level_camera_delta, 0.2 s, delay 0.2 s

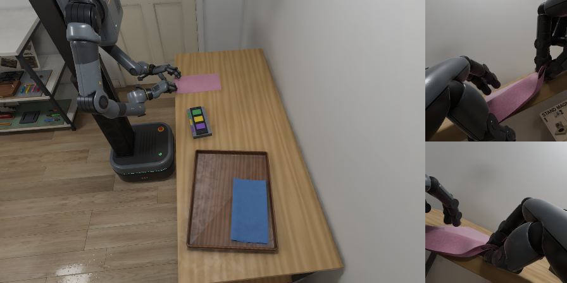R -224 931 1043, 65 61 44, 63 -76 12, 0, tips 17 33 124, 24 48 124, 6 48 124, -13 41 63. L -233 956 1141, 74 61 -30, -64 77 -1, 66, tips 17 -5 123, 27 -88 125, 6 -88 125, -13 -40 67. Base. Camera 953, -1 81 59, 100 1 0

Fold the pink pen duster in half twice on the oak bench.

R501500500500500500501t501508498i500496499m500497499r500500499 L514497502500500500499t500500500i500500500m500500500r500500500
